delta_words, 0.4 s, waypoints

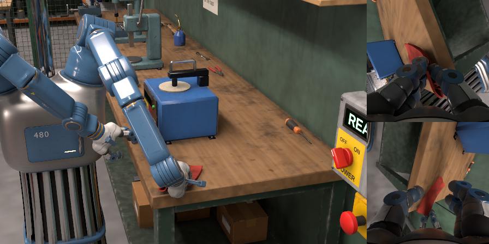R -202 726 1459, 57 71 41, 57 -71 42, 39, tips 0 -18 116, 15 44 118, -15 44 118. L -1 787 1342, 21 62 76, -17 79 -59, 0, tips 0 10 117, 16 -8 120, -15 -12 121. Camera 1682, 0 40 92, 100 0 0

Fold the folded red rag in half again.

R right 0t500499501i500500500m500500500 L left 16 up 18 away 5 tipaway 0 open 1t500490494i499505497m500510495
